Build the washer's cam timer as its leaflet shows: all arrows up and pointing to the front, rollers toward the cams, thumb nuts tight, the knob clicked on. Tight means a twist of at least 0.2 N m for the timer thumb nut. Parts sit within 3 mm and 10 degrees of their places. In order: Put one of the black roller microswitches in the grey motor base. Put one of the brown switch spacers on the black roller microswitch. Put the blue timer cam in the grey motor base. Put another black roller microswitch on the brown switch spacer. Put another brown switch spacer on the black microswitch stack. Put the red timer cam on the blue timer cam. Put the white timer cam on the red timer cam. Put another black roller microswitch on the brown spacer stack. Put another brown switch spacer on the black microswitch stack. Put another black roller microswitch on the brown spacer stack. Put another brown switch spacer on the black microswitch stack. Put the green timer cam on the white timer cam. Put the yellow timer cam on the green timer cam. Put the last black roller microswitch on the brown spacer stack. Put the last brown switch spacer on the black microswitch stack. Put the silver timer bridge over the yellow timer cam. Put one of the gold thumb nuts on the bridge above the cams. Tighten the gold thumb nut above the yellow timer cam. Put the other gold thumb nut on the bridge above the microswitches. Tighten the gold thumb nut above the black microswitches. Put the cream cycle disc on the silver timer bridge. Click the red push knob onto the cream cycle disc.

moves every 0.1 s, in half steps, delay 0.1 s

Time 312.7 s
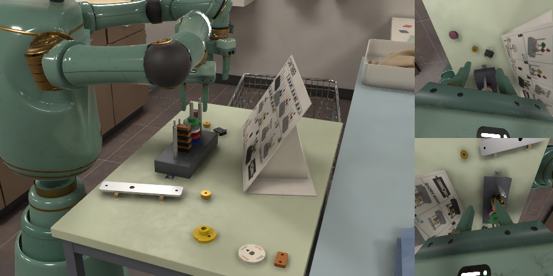C526 R491616529500600501400500507046e480561460 L508617606499600500574500432057e454571653

R510506404499470501500
R511508403500472500500
R511510403499472499500
R510512401497470500500
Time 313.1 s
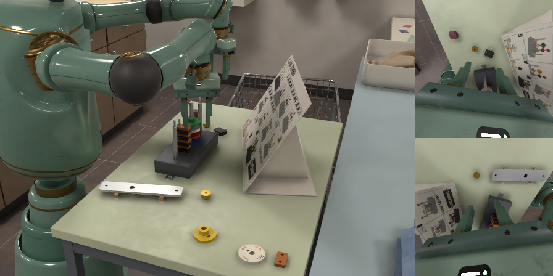C526 R493618509500600501401500485046e467563443 L508617606499600500574500432057e454571653

R510512401497470500500
R510514404499472501500
R510516404500472500500
R511518406499470499500
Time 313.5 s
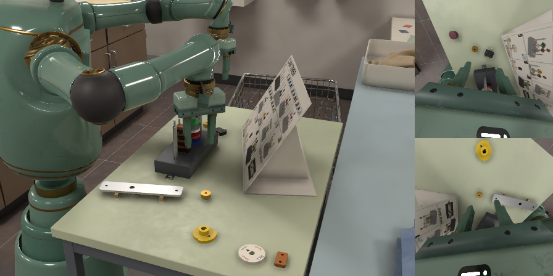C526 R495621488499600501407500464046e453567431 L508617606499600500574500432057e454571653

R508526408497472500500
R508536411497472500500
R508554422497470500500
R507568434499472499500
